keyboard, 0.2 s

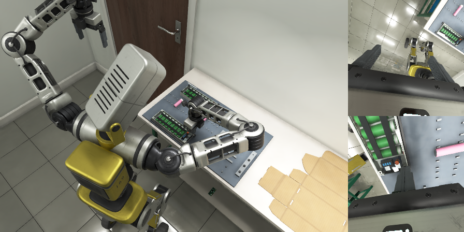R 113 1024 670, 0 100 0, 67 0 75, 0. L -324 628 854, 0 100 0, 90 0 -44, 110. Base. Camera 1076, 1 80 60, 100 -2 0

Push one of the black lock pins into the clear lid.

R> d24 r12 s14 z15
